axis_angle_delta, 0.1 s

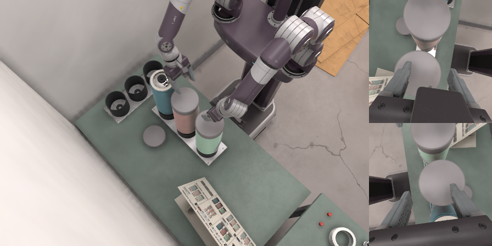R 419 -75 454, 1 42 -91, 100 0 1, 73. L 424 85 448, 0 -42 -91, -100 2 -1, 72. Base. Camera 800 371 1574, -22 -27 -94, -71 70 -4

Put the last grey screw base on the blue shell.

right position: 0.2 -0.3 -0.1; rotation: 0.65 0.76 0.03 0.2
left position: 0.2 -0.3 -0.1; rotation: 0.52 0.86 0.01 0.4
base: 2.7 -2.2 0.0
